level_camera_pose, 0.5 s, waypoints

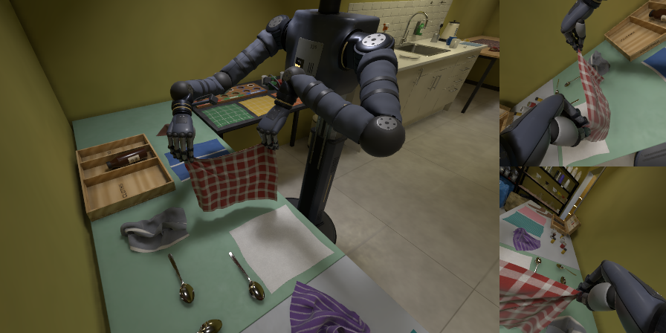R -180 449 619, 5 94 -34, 13 -34 -93, 0, tips 13 43 125, 20 51 126, 3 51 126, -12 47 122, -28 49 109. L 74 449 707, 12 99 10, 75 -16 65, 0, tips 15 -40 125, 21 -50 126, 4 -46 125, -13 -47 122, -28 -49 110. Base. Camera 732, 1 61 79, 100 -2 0
R455612405505594466513466407000t500500500i500500500m500500500r500500500l500500500 L518612427512599510575484565000t500500500i500500500m500500500r500500500l500500500 B500500500

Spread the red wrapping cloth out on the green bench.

R463616394504594466513466407000t504519492i500488495m501495497 L522615424522596519572471563000t501482493i499513495m500505498
